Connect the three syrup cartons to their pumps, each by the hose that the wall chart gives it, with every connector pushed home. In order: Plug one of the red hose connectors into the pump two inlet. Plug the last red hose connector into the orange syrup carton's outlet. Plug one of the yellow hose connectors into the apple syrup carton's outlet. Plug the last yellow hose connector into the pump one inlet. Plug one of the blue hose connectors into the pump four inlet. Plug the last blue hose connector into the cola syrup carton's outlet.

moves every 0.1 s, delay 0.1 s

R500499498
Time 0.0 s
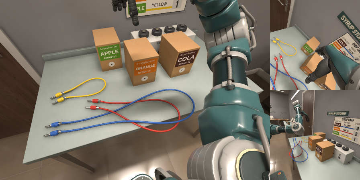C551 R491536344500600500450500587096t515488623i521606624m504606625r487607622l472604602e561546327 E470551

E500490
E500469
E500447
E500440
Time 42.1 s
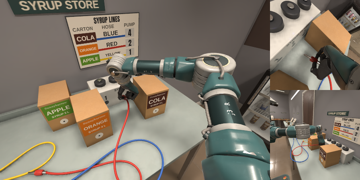C536 R484616370468594488579533551002t519536605i518562607m506545563r490543556l478541551e554550327 E470536

R499550498500505501500
R499539499500504501500
R499526499
R500512499
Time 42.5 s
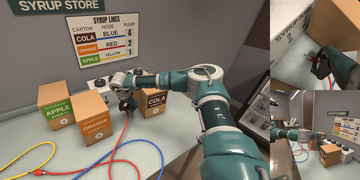C536 R484633370466594490582535546002t519536605i518562607m506545563r490543556l478541551e552557328 E470536

R500503498500500500500
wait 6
R499499499
hold
hold
R500499498
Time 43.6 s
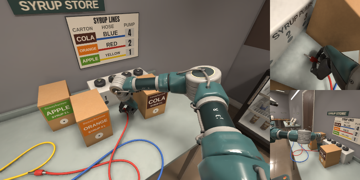C536 R484634370466593490582535546002t519536605i518562607m506545563r490543556l478541551e552558328 E470536

R499499503
R498499512
R497499519
R497499523501499500500
R496498522
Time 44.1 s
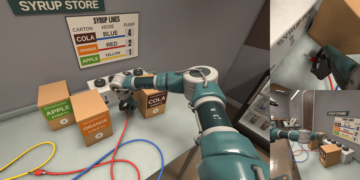C536 R483634376466593489582535546002t519536605i518562607m506545563r490543556l478541551e548559329 E470536

R497498519t502519488i505479487
R497499513
R498500507
R497499504
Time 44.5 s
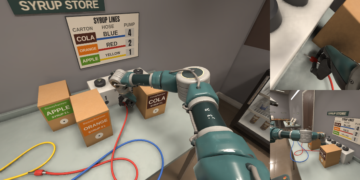C536 R482634384466594490581535547002t519536605i518562607m506545563r490543556l478541551e544559330 E470536

R496499505
R496499506
R496499505
R496498505
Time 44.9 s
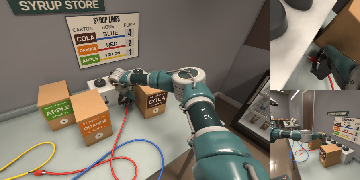C536 R481634387466594490581535547002t519536605i518562607m506545563r490543556l478541551e541560330 E470536

R496499504
R497499503
hold
R497499502
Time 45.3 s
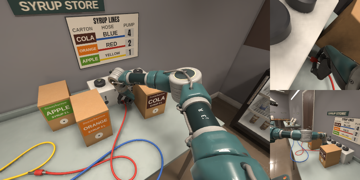C536 R480634389466594490581534547002t518536605i518562607m506545563r490543556l478541551e539561331 E470536

hold
hold
R500498496
R503498491
R506499487
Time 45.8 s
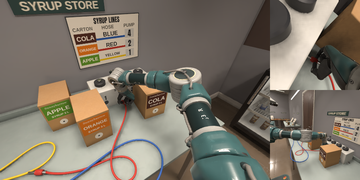C536 R480634388466594490581534547002t519536605i518562607m506545563r490543556l478541551e541560330 E470536

R508498485
R506498488
R503499493
R501500496
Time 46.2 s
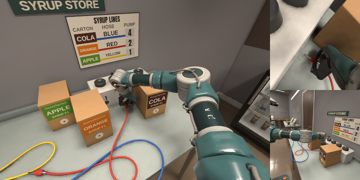C536 R483634383466594490581534547002t519536605i518562607m506545563r490543556l478541551e545559330 E470536

R500500498
hold
hold
R498497501
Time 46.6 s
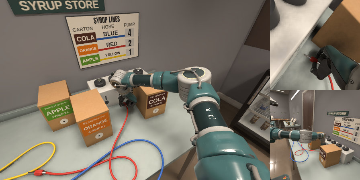C536 R483634382466594490581534547002t519536605i518562607m506545563r490543556l478541551e546559329 E470536

R497495503
R496495504
R497497503500500499500
R497499504
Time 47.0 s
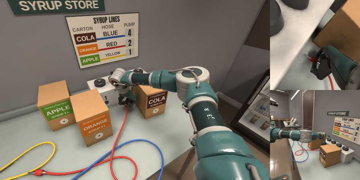C536 R482632384466594490581534547002t519536605i518562607m506545563r490543556l478541551e543559330 E470536

R496500505
R496499506
R495499506
R496498505
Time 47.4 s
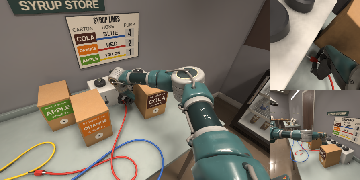C536 R480633387467594490582534547002t519536605i518562607m506545563r490543556l478541551e540560330 E470536

R497498504
hold
hold
hold
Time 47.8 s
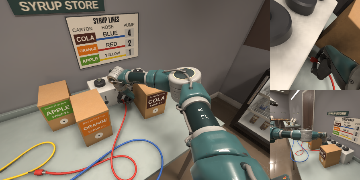C536 R480633389467594490582534547002t518536605i518562607m506545563r490543556l478541551e538560331 E470536

R501499496500500501500
R504499491
R506499487500500500500
R507498486
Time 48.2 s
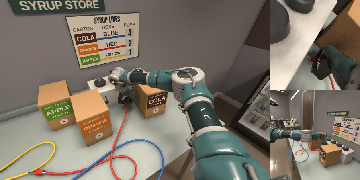C537 R481633385466594490582534546002t519536605i518562607m506545563r490543556l478541551e543559330 E470536

R506498488
R504499493
R501500496
hold
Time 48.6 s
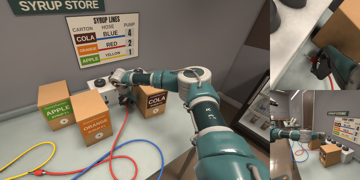C536 R483633383466594490582534547002t519536605i518562607m506545563r490543556l478541551e545559329 E470536

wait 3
R498503502
R496506504500501500500
R495505504
R496501503
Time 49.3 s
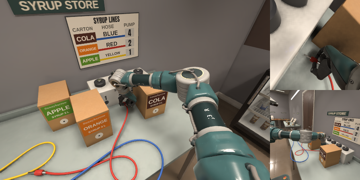C536 R482635384466594490582534546002t519536605i518562607m506545563r490543556l478541551e543560330 E470536

R497499503500500500500
R496499504
R495499505
R495499505
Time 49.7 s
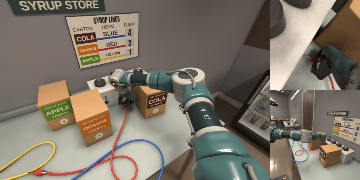C536 R481635386466594490582534546002t519536605i518562607m506545563r490543556l478541551e540561330 E470536

R497499504
R498499503
hold
hold
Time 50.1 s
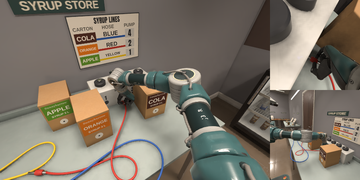C536 R480635388467594490582534545002t518536605i518562607m506545563r490543556l478541551e538561331 E470536

hold
R501499496
R504499491
R507499487
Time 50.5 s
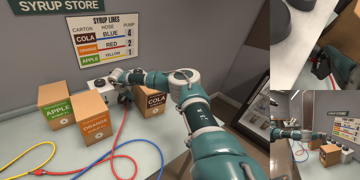C536 R480635387466594490582534546002t519536605i518562607m506545563r490543556l478541551e540561330 E470536

R507498486
R505498489
R503499493
hold
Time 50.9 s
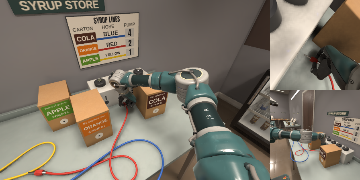C536 R483635383466594490582534546002t519536605i518562607m506545563r490543556l478541551e545560330 E470536

hold
hold
R498499500503500502500
R497499502507499503500
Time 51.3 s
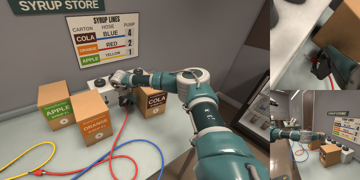C536 R483635383465593491582535546002t519536605i518562607m506545563r490543556l478541551e545560329 E470536

R497499504508499504500
R496499506507499505500
R495499507505499504500
R494499507503500502500
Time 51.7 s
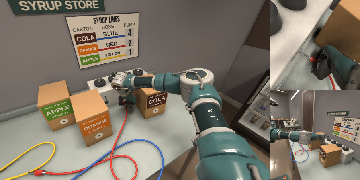C536 R481635386460592500579535551002t519536605i518562607m506545563r490543556l478541551e548561329 E470536

R494499507502500500500
R495499506
hold
hold
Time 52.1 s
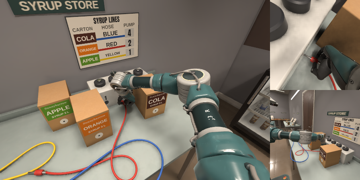C536 R479635389460592501579534551002t518536605i518562607m506545563r490543556l478541551e545561330 E470536

hold
R500499497
R503499492
R506499487
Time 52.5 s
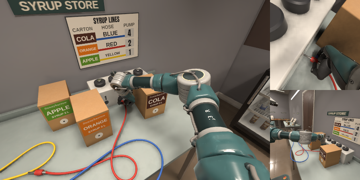C536 R480635387460592501579534551002t518536605i518562607m506545563r490543556l478541551e547561329 E470536

R508499485e513496497
R507498488e509496498
R504498493
hold
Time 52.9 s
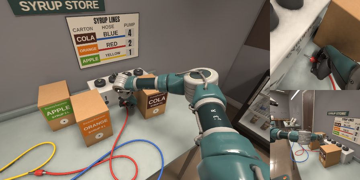C536 R482635383460592501579534551002t518536605i518562607m506545563r490543556l478541551e551560329 E470536

hold
hold
R499499500497501498500
R498499502494501496500
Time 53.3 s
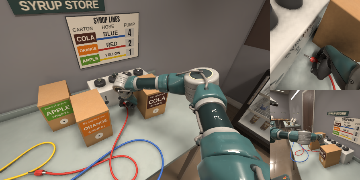C536 R483635383461592500580534550002t518536605i518562607m506545563r490543556l478541551e550560329 E470536

R495500505492501496500
R494500507492501496500
R495499508495501497500
R495499507498501498500
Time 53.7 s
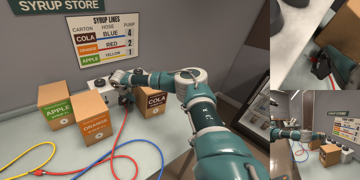C536 R481635386466594491582534546002t518536605i518562607m506545563r490543556l478541551e542560330 E470536

R496499506
R496499505
R497499503
hold
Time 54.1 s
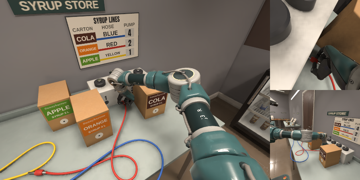C536 R480635389467594490583534545002t518536605i518562607m506545563r490543556l478541551e538561331 E470536

R497499502
hold
R498499501
R500499497
R503499491t505520488
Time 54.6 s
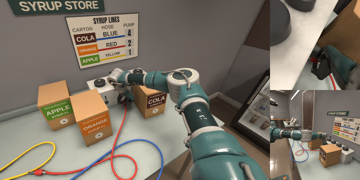C536 R480635388467594491583534545002t518536605i518562607m506545563r490543556l478541551e538561331 E470536

R506499487
R507498486
R506498489
R503499493
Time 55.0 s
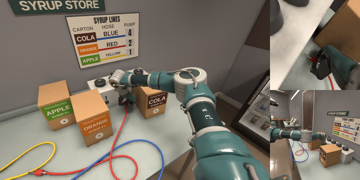C536 R482635384466594491583534545002t520535606i518561607m506545563r490543556l478541551e544560330 E470536

R502499496499500500500
R500499498
hold
hold
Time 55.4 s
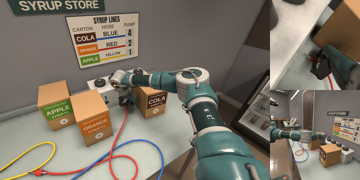C536 R483635383466594490583534545002t520535606i518561607m506545563r490543556l478541551e544560330 E470536

R499499499503498501500
R499498500505497503500
R498497500506496504500
R497497500507495504500
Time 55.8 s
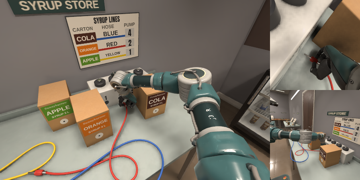C536 R482634383463593494580535550002t520535606i518561607m506545563r490543556l478541551e547560329 E470536

R497498499507496504500
R498498499505497503500
R498498501
R497498502
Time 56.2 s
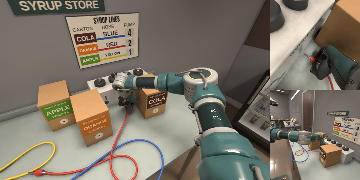C536 R481634384460592499576534556002t520535606i518561607m506545563r490543556l478541551e550560329 E470536

R496499503
R496499504
R496499505
R496499505
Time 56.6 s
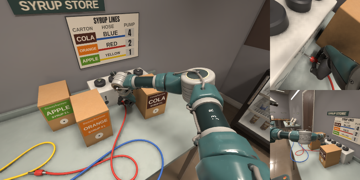C536 R480634386460592499576534556002t520535606i518561607m506545563r490543556l478541551e548560329 E470536

R496499504
R496499503
hold
hold
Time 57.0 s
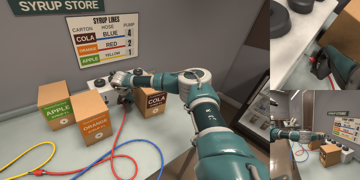C536 R479634388460592498576534555002t519535606i518561607m506545563r490543556l478541551e546561330 E470536

R500499497
R503498492
R506499487
R508498486
